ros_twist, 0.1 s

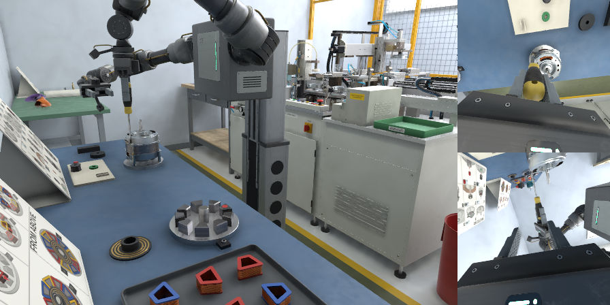R 506 -152 240, -17 98 -6, -98 -17 0, 55. L 446 67 252, 0 -1 -100, -26 -96 1, 33. Base. Camera 595 1175 390, -40 -87 -30, -91 42 -1

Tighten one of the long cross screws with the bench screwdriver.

right_twist: {linear: {x: 0.000, y: 0.000, z: 0.000}, angular: {x: 0.00, y: 0.00, z: 0.00}}
right_gripper: {position: 0.055}
left_twist: {linear: {x: 0.001, y: 0.000, z: 0.000}, angular: {x: -0.03, y: 0.09, z: 2.28}}
left_gripper: {position: 0.000}
cmd_vel: {linear: {x: 0.000, y: 0.000}, angular: {z: 0.00}}
